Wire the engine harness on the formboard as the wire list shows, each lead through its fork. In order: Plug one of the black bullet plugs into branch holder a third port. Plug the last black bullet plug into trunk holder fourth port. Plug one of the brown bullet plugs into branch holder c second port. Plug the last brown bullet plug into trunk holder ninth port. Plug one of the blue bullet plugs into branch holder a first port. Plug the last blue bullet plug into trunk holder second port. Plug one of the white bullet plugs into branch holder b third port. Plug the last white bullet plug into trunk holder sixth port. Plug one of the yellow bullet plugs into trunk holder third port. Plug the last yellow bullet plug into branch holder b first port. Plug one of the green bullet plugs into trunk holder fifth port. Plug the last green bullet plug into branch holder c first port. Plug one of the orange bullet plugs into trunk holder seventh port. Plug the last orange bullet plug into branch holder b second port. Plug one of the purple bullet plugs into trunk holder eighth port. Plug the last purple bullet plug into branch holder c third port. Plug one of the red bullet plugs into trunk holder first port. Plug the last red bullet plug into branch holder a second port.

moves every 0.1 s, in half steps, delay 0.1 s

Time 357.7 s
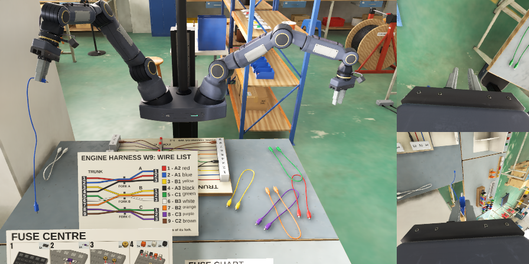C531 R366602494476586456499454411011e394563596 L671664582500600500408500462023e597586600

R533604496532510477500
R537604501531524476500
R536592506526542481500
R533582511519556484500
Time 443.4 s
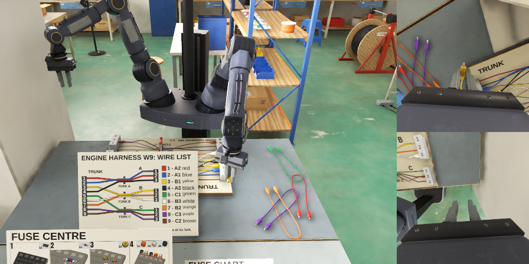C531 R347640582500600500400500500023e406555626 L530682470500600500415500552012e543576534

L501374498502528501500
L500376500502528501500
L500376504501528498500
L488376516500532500500
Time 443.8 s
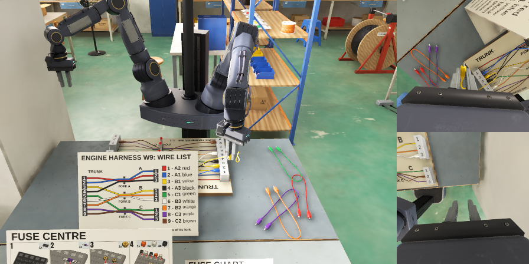C531 R347640581500600500400500500023e406555626 L530656470500600500427500568012e545569543

L469388532500534500500
L446412551500534500500
L422444567501532498500
L410466579500532500500
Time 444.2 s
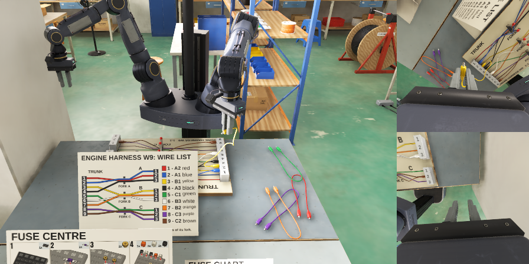C531 R347640582500600500400500500023e406555626 L521635478500600500445500584012e545562553

L408480582500530500500
L409484585502528501500
L409486585502528501500
L410486583502528501500
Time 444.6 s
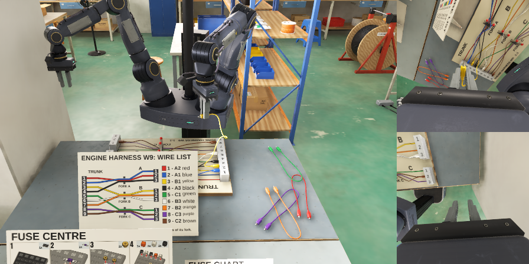C531 R347640582500600500400500500023e406555626 L502630495500600500465500594012e544558560

L410488583500528500500
L411486582500528500500
L408484582502528501500
L406484581502526501500
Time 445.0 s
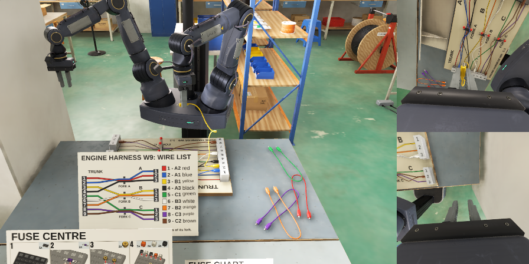C531 R347640582500600500400500500023e406555626 L484628510501600499483501598012e541557563

L406488579500526500500
L398494576500528500500
L394504567502526501500
L388516558501526503500
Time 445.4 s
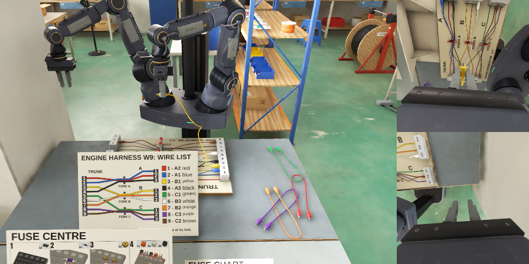C531 R347640582500600500400500500023e406555626 L461626528501600500505500600012e528557561

L387528548499524502500
L391538542499520502500
L393550538502518501500
L397562531501514503500
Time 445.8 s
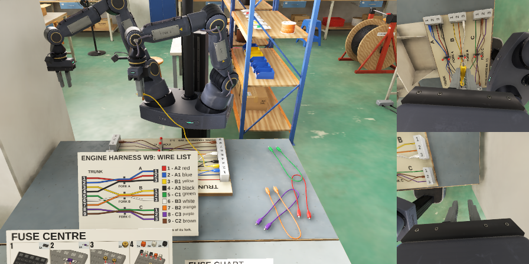C531 R346640582500600500400500500023e406555626 L437633538501600500521500598012e508563557

L402576527499508502500
L410584525499504502500
L416590527
L427590524
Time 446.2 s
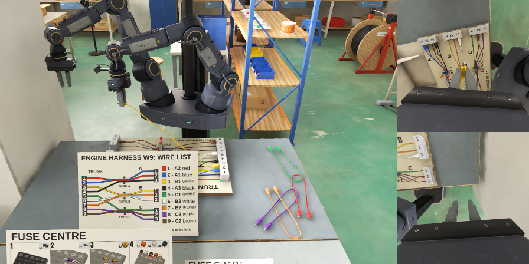C531 R346640582500600500400500500023e406555626 L418647543501600500527499596012e493571556

L440590522
L452588518
L458590515
L465590512
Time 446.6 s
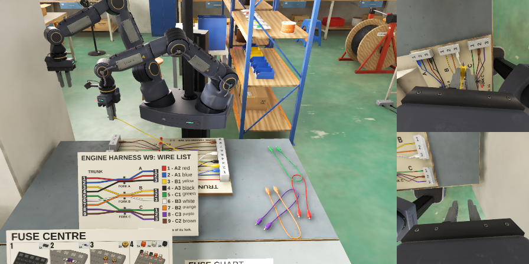C531 R347640582500600500400500500023e406555626 L404666547501600500527499596012e478583556

L472580508
L479576508
L483572509
L487568506
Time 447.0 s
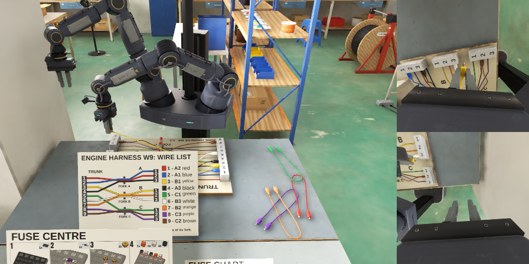C531 R347640582500600500400500500023e406555626 L397686549501600500527500596012e468597557

L490564505
L496552500499498502500
L504546489499496502500
L518532471501490503500
